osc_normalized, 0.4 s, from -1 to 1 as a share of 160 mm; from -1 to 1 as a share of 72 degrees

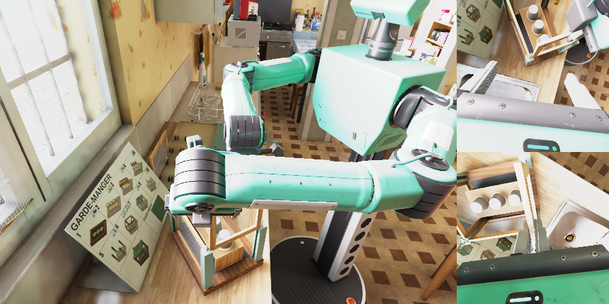R 628 166 327, -1 0 -100, -10 100 0, 7. L 746 235 404, -22 -47 -85, -91 41 0, 110. Base. Camera 896 623 837, -37 -74 -56, -90 43 4

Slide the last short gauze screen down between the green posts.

[0.001, -0.002, -0.071, 0.000, 0.000, 0.000, 1.00, 0.000, 0.000, 0.000, 0.000, 0.000, 0.000, -0.99, 0.000, 0.000, 0.000]
